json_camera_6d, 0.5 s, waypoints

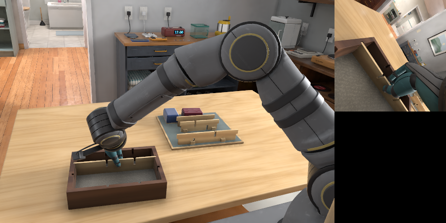R -134 136 755, 15 83 53, -22 -50 84, 0, tips 13 33 104, 17 45 106, 4 46 106. Base. Camera 503, 6 -90 -43
{"arm": {"position": [-0.134, 0.136, 0.755], "rotation": [-0.965, 0.240, -0.110, -0.219, -0.497, 0.840], "gripper": 0.000, "thumb": [0.013, 0.033, 0.104], "index": [0.017, 0.045, 0.106], "middle": [0.004, 0.046, 0.106]}, "base": [0.000, 0.000, 0.000]}

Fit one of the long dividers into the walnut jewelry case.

{"arm": {"position": [-0.134, 0.136, 0.755], "rotation": [-0.964, 0.239, -0.115, -0.223, -0.494, 0.840], "gripper": 0.009, "thumb": [0.013, 0.027, 0.105], "index": [0.017, 0.051, 0.106], "middle": [0.004, 0.052, 0.106]}, "base": [0.000, 0.000, -0.001]}
